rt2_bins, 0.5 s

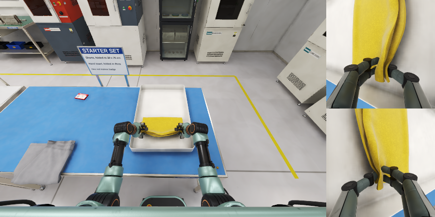R 548 -109 44, 45 29 -85, 88 0 47, 3, tips 0 -12 144, 12 9 145, -12 9 145. L 549 130 45, 45 -29 -85, -88 1 -47, 3, tips 0 11 145, 12 -9 145, -12 -9 145. Base. Head 0 50. Camera 130 0 781, 64 0 -77, 0 -100 0

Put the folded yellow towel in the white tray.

0 122 128 122 128 128 128 255 128 128 128 128 128 128 128 128 128 122 128 122 128 128 128 255 128 128 128 128 128 128 128 128 128 128 128 128 128 128
